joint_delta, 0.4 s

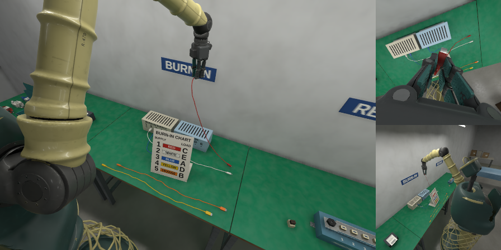R joints 148 2 -32 91 16 -61 16, 723 -523 571, 0 -1 -100, -81 -59 0, 15. Torso joints 826. Base. Camera -126 -536 945, 76 4 -65, 10 -99 5

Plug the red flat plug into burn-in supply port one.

R476468566536514556455485 B500500500
